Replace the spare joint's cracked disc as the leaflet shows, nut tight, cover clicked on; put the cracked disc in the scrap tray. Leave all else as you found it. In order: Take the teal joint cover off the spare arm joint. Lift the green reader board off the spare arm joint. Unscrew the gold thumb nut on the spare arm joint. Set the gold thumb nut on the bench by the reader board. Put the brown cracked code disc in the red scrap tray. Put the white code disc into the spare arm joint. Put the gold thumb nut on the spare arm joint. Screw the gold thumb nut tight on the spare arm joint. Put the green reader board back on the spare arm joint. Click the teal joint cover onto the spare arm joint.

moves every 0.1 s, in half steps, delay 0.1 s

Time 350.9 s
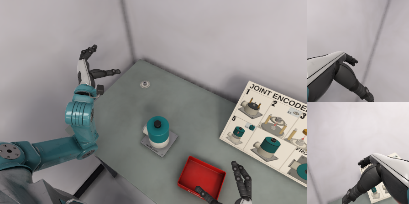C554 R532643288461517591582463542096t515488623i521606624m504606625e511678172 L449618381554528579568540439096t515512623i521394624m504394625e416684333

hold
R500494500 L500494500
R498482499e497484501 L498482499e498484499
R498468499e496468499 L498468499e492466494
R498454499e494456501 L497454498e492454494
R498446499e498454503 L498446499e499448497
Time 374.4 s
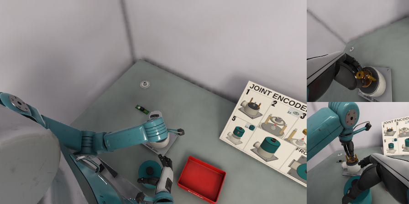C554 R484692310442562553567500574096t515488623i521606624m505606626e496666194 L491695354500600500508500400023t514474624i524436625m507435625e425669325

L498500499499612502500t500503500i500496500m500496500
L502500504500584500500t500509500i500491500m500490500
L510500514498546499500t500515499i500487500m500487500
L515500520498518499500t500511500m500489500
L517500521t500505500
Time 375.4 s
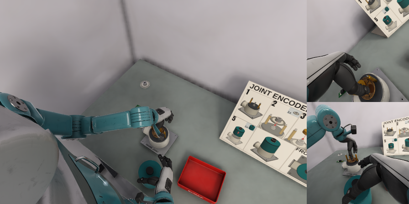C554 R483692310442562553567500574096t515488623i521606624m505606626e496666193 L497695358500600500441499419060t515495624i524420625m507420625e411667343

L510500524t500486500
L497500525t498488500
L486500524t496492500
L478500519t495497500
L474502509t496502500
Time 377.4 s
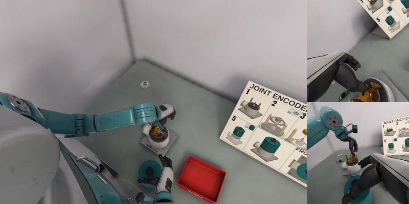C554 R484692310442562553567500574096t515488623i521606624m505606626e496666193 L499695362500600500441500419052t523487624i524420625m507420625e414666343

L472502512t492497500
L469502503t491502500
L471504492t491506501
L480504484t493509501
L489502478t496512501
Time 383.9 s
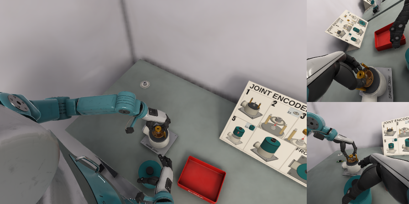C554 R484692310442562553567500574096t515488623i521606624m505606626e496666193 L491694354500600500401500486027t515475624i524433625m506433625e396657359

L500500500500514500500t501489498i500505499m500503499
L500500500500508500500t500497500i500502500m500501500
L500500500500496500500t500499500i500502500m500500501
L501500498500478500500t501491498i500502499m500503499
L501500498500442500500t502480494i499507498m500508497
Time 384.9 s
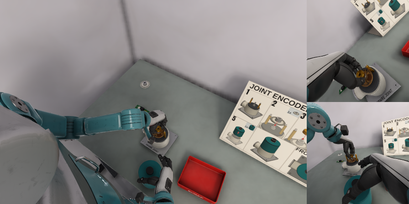C554 R483691310442562553567500574096t515488623i521606624m505606626e496666193 L490695354500600499444499417018t514470624i524436624m505437624e405668342

L502498501503384499500t504477492
L502498501503392499500t504478493i499508498m501508497
L502494501502432501500t504480494i499507498m501507497e566490443
L502490501502474501500t505481494
Lt505483495i498506498
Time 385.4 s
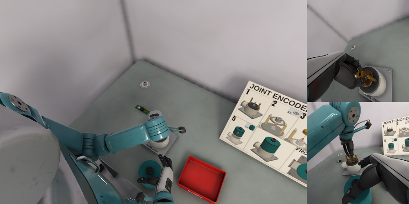C554 R484692310442562553567500574096t515488623i521606624m505606626e496666194 L490694354500600499523499403019t513470624i524437625m506436625e426669322

Lt504485495m500507497
Lt504485496m500506498
Lt503486496
Lt502489497i499505499m500505498
L502496501500498500500t501496499i500502500m500502499
L502500501500504500500t500501500i500499500m500500499
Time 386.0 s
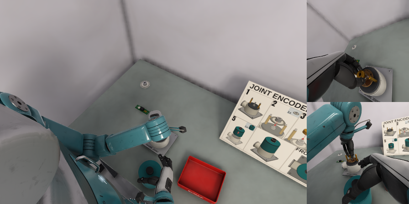C554 R484692310442562553567500574096t515488623i521606624m505606626e496666193 L490694354500600500524500403020t515471624i524436625m506436625e427669321

L503502502501544498500i500499500m500499500e461508536
L502502501500588500500t500501500i500498500m500498500
L497502501499610502500t500502500i500497500m500498500
L497502501500614500500i500498500
L498502499500614500500t499500499
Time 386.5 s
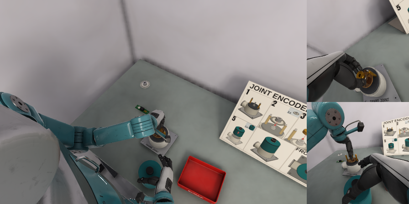C554 R484692310442562553567500574096t515488623i521606624m505606626e496666193 L491694354499600500462500407027t515475625i524433625m506434625e415670331

L498500499498614499500m500499500
L498500499498614499500i500501500
L499500502498606499500
L499500502498568499500
Lt501500500i500499500m500499500
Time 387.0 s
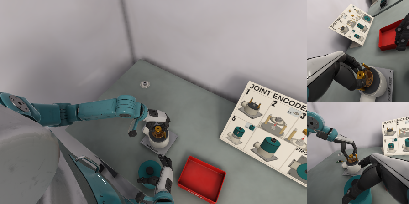C554 R484692310442562553567500574096t515488623i521606624m505606626e496666193 L491694355500600501402500480027t514475624i524433625m506432625e397661354

hold
hold
L499500502
Li500499500
L500500500500504500500t500497500i500504500m500505500
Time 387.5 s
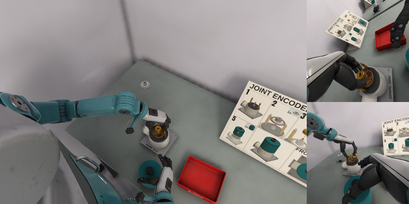C554 R484692310442562553567500574096t515488623i521606624m505606626e496666193 L491694354500600500401500484028t515475624i524432625m506431625e396659357

L500500500500512500500t500497501
L500500500500516500500i500504500
L500500500500512500500t500499500i500499500m500500499
L500500500500502500500t501489497i499504499m500504498
L500500500499490502500t502480493i499508497m500508496
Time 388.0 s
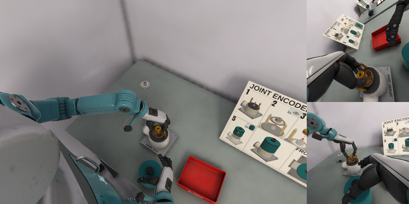C554 R484692310442562553567500574096t515488623i521606624m505606626e496666193 L491694354500600500400500493023t515473625i524435625m506435625e395658359

L503500499500460500500t502477492i498511497m499510496
L503500499500422500500t502477492i498512497m499512496
L502500501500396500500
L502500501500386500500t502477492
L502500501502384501500t502478492i499509496m500510496
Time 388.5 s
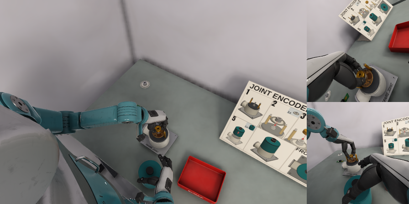C554 R483692310442562553567500574096t515488623i521606624m505606626e496666193 L491694354500600499421499438019t515471624i523438625m506437624e400665347

L500500500502384501500t502480494i499507497m500508497
L500500500502384501500t502483495i499506498m500507498e593504421
L502500501502384501500t501484496i499506499m500506498
L500498500502410501500t501485496i499505499
L500494500502456501500t502485496
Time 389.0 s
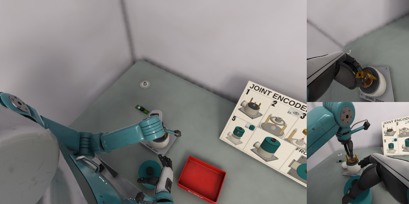C554 R484692310442562553567500574096t515488623i521606624m505606626e496666194 L491694354500600499513499401019t514471624i523438625m506436625e422670324

L500492500t502487496
Lt502489497i500504499m500506498
Lm500505498
Lt502490497
hold
L500496500500498500500t501495499i499502499m500503499
L500502500t499500500i499500500m500501500
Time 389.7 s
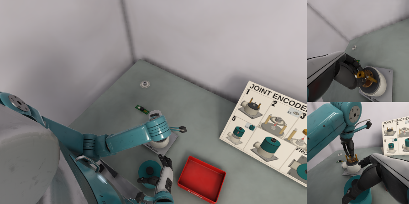C554 R484692310442562553567500574096t515488623i521606624m505606626e496666193 L491694354500600500523500403020t515472624i524437625m506436625e427668321

L502504501500522500500t500501500i500499500m500499500e479506524
L500504500500568500500t500501500i500498500m500498500
L497502501500600500500t500502500i500497500m500497500e410512567
L497502501498612499500t500502500i500496500m500497500
L498502499497614501500t499502500
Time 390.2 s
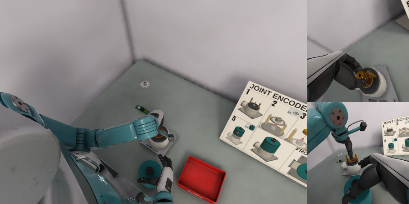C554 R484692310442562553567500574096t515488623i521606624m505606626e496666193 L491694355500600501472501404026t515475624i524434625m506433626e417670330

L499502497500614500500
L498500499498616499500t500500499i500499500m500499500
L498500499497616501500t500499500i500499500
L499498502498588499500
L499500502497542498500
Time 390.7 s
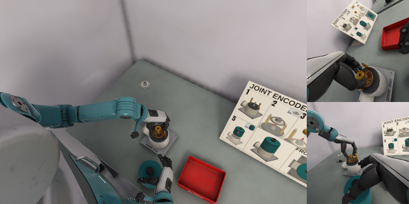C554 R483692310442562553567500574096t515488623i521606624m505606626e496666193 L491694354499600501403499474029t515476624i524432625m506431626e398662353

L500500500497512498500t501500500
hold
hold
L500502500500506500500t500495500i500505500m500506500
L500500500500514500500
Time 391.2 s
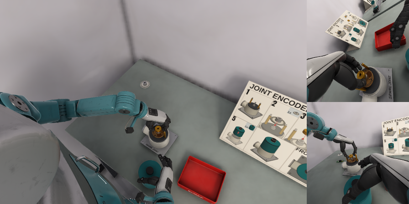C554 R484692310442562553567500574096t515488623i521606624m505606626e496666193 L491694354501600500401500486029t515475624i524431625m506431626e395659358

L500500500500514500500t500499500i500505500
L502500501500510500500t500495499i500501500m500501499
L500500500500496500500t501486496i499504498m500504497
L500500500500478500500t501477493i499508497m500508496
L501500498500442500500t501478492m500508496
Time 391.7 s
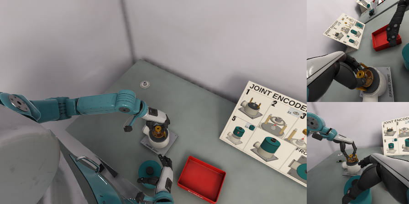C554 R484692310442562553567500574096t515488623i521606624m505606626e496666193 L490694354500600500401500490020t516472624i524436625m506436625e395658359

L503500499500406500500t502478492i499509497m500509496
L502498501500388500500t502476492i498511497m499512496
L503498502500384500500
L502500501502384501500
L502500501502384501500t502478493i499508497m500510496
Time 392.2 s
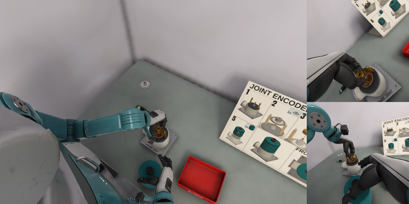C554 R484692310442562553567500574096t515488623i521606624m505606626e496667194 L491694354500600499445499417019t515471624i524438625m506437625e405669339

L500500500502386501500t502482495i499506498m500508497e597496426
L500498500502394501500t502484495i499505498m500506497
L500494500502432501500t502486496i499504499m500506498
L500492500502474501500t501487497
L500494500
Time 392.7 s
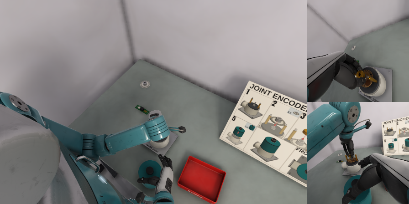C554 R484692310442562553567500574096t515488623i521606624m505606626e496666194 L491694354501600500523500403020t515471624i524437625m506436625e427669322

Lt501486496i499506498m500507497
Lt501487496
Li499505498
L500498500t501485496i499506498
L500492500500504500500t502482495i499507498m500509497
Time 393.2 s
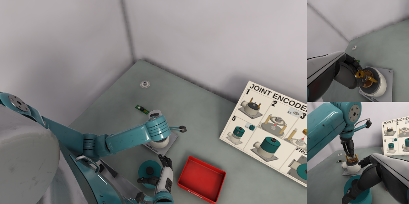C554 R484692310442562553567500574096t515488623i521606624m505606626e496666193 L491693354500600500523500403020t515471624i524437625m506436625e427668321

L500482500500512500500i499508498e498502499
L500472500500522500500t502481494i499509498m499510496
L499466502500530500500
L487464513500532500500
L471466524500532500500
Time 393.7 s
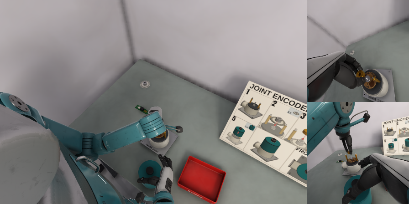C554 R484692310442562553567500574096t515488623i521606624m505606626e496666193 L490687355500600500506500400019t516470624i524437625m506436625e426669323

L457480534499532502500
L450494541499532502500
L442506550500530500500
L433514556500530500500
L431524557500528500500
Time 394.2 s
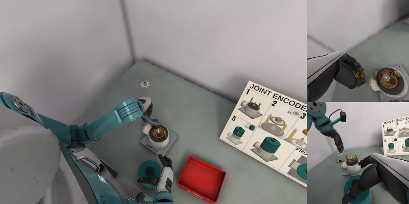C554 R484692310442562553567500574096t515488623i521606624m505606626e496666193 L477684365500600500477500403019t516470624i524437625m506436625e410671332

L437536553500526500500
L449550543500526500500e403482521
L461560532500524500500e415478514
L471568524500522500500e432480507
L479574517501522498500
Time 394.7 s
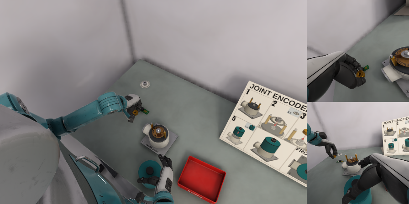C554 R484691310442562553567500574096t515488623i521606624m505606626e496666193 L463696377500600500454500411019t516470624i524437625m506436625e385667338

L486580510501522498500
L492580504500518500500
L497566501500510500500
L500548500
L501532498
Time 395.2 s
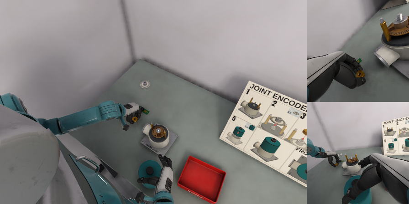C554 R484692310442562553567500574096t515488623i521606624m505606626e496666193 L461716379500600500441500419019t516470624i524437625m506436625e376665338

L501518498t501482494i498509497m500510496
L500508500
hold
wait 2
Ri501500500
Ri502500500m501500500
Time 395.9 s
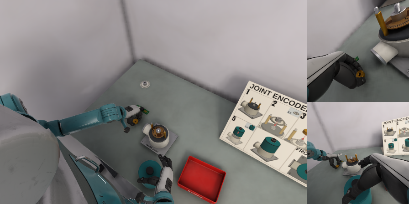C554 R484692310442562553567500574096t515488623i522606624m505606626e496666193 L461719379500600500441500419019t516471624i523437625m506436625e377665336

Ri502500500
Ri502500500m502500500
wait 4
Rt500508502i500491501m500495500 L500500500500502500500t500491498i499504499m500505499
Rt500514502i500485501m500489500 L500500500500504500500t499500500i500501500m500501500
Rt500514502i500486501m500489500 Lt500501500i500499500m500499500
R501498503499500497500t500509500i500488500m500489500 Lt500501500i500498500m500498500
R503484514496496492500i500488500m500489500 L500500500t500501500i500498500m500498500
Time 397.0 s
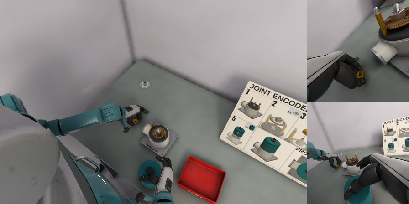C554 R484692310442562553567500574080t515499625i524592625m507596626e496666193 L461719379500600500440500420022t515473624i524436625m506436626e376665337

R504470529492492487500i500489500m500488500 L500498500t500502500i500497500m500497500
R506470541488490482500t500502498i500488500m500488500 L502494501500498500500t500508500i500492500m500492500
R505478545487488477500t500508500i500495500m500488500 L500488500t500507500
R506484548487486474500t500511500i500495500m500493500 L500476500i500494500
R507486553483486471500t500511500i500497500m500494500 L500466500
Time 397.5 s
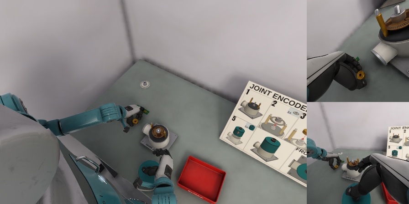C554 R485686317447573544562497579055t516507625i524575626m507579626e500668206 L461718379500600500441500419036t515479624i524428625m506428626e376665337

R508486559482484470500t500510500m500496500 L500466500
R507486563483484469500t500504499i500496499m500496499 L500472500
R508488566484484470500t501516497i499490498m500490497 L500484500
R507488568483484471500t500503500i500501500m500500499
R506490565482484470500t500508499i500498500m500497500
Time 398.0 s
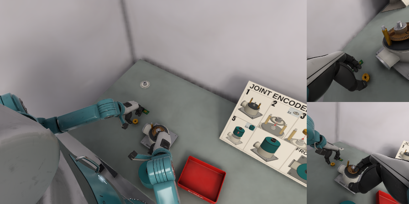C554 R487684333465590525548495587033t516522624i523568625m507570624e507665231 L461710379500600500441500419039t515480624i524426625m506426626e376664338

R507494561483484469500t499495501i501505501m500505501
R504496554484484470500m500503501
R503498548484484470500e514450575
R504508551487486474500e522440571
R506520551488490479500e517440563
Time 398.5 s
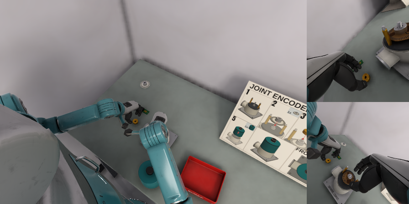C554 R489683347489599506533498594034t515522624i524571625m507572625e510654255 L461710379500600500441500419039t515480624i524426625m506426626e376664338

R505536532494494488500e511460537
R500548510499496494500e511482512
R500552500e509494501
R501548498500500500500e506496502
R500538500e503496502
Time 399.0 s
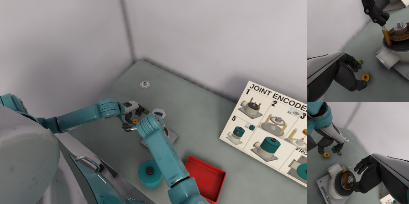C554 R491693354500600500528500596035t515522624i524571625m507572625e513645264 L461710378500600500441500419039t515480624i524426625m506426626e376664338

R500526500e502496501
R500512500e502498501
hold
hold
hold
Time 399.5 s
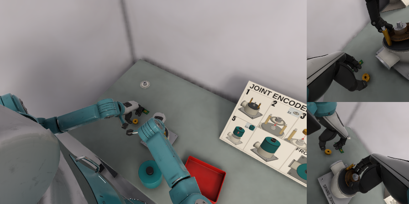C554 R491699354500600500528500596035t515522624i524571625m507572625e514644264 L461710379500600500441500419039t515480624i524426625m506426626e376664338

Rt500505500i500495500m500495500 Lt500497500i500501500m500502500
Lt500492499i500503500m500504499
Rt500505500i500495500m500495500 Lt500497500i500501500m500502500
Rt500504500i500495500m500495500 Lt500501500i500501500
Rt500504500i500495500m500495500 Lm500499500
Ri500495500m500495500
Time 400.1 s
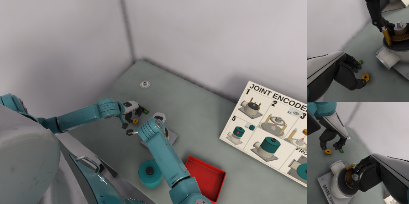C554 R491699354500600500528500596024t515527624i524565625m507566625e514644264 L461710379500600500441500419033t515476624i524428625m506429626e376664338

Rt500504500i500495500m500495500
Rt500504500i500495500m500495500
Rt500499500i499499500m500495500
Rt500504499i499497499m500498499
Rt501510497i499495498m499497498
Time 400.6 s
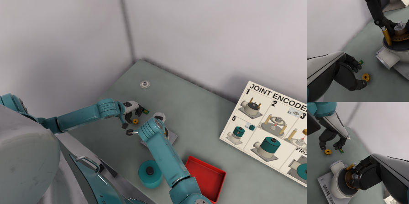C554 R491699354500600500528500596016t515529625i524560626m507559626e514644264 L461710379500600500441500419035t515478624i524428625m506428625e376664338

Rt501515496i499493498m499496497
R500496500m500495497
R500488500t501514496i498493497m500494497e508488503
R500480500i498492497e515478506
R500472500t501514496e519476508
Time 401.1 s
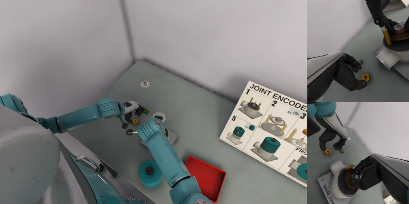C554 R491698354500600500528500596013t515531624i524559626m506559625e515643264 L461710379500600500441500419035t515478624i524428625m506428625e376664338

R500468500t501515496m500493498e515480506
R500464500t501515495
R500464500m500493497
R500466500e502496501
R506468495
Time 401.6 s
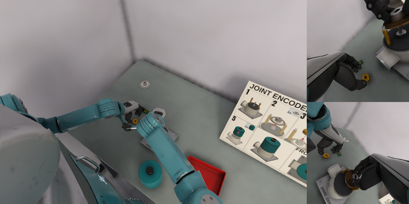C554 R491689354500600500528500596013t515532624i524559625m507559625e518638266 L461710379500600500441500419035t515478624i524428625m506428625e376664338

R514468483
R532476464 L502494508
R550490445 L506482523
R563502429 L509476550500498500500
R568508423 L514480578
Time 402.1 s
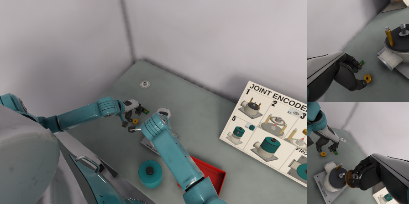C554 R497682347500600500528500596013t515532624i524559625m507559625e525638259 L461709381500600500441500419035t515478624i524428625m506428625e376664340

R568512423e549498415 L516486596500498500500
R569516424e545492414 L517492606500496500500
R568518426e537492411 L518496607
R567522424e528492410 L518498607500498500500
R565528426e520492412 L517500606500498500500
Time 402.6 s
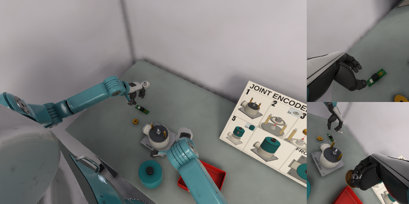C554 R516686327500600500528500596013t515532624i524559625m507559625e537638235 L465706406500600499443499418036t515478624i524428625m506428625e386660354

R564538428e513492417 L517502606501496498500
R556552436 L516508603
R544564450 L518514597503498499500
R530562467 L514518578
R514550483 L509522550502498501500
